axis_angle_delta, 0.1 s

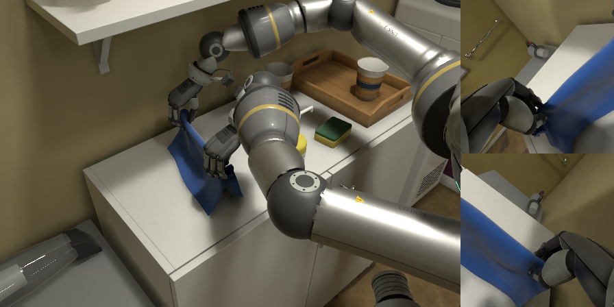R 752 -327 99, -2 -1 -100, 83 55 -3, 1, tips 13 35 102, 19 49 105, 4 47 104, -10 43 102, -23 44 92. L 648 -171 97, -2 -1 -100, -83 -55 3, 4, tips 16 -35 103, 19 -52 106, 3 -51 105, -11 -45 103, -23 -46 92. Camera 557 488 696, 8 -76 -64, -100 -10 -1

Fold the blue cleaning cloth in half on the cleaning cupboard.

right position: -1.5 -0.4 0.9; rotation: -0.10 1.00 0.00 1.0; gripper: 0.0; thumb: 0.2 1.7 -0.8; index: -0.1 -1.3 -0.5; middle: 0.0 -0.5 -0.2; ring: 0.0 0.0 0.0; little: 0.0 0.0 0.0
left position: -1.4 -0.4 0.9; rotation: -0.53 0.85 0.03 0.9; gripper: 0.0; thumb: 0.0 -1.6 -0.7; index: -0.1 1.4 -0.5; middle: 0.0 0.6 -0.2; ring: 0.0 0.0 0.0; little: 0.0 0.0 0.0
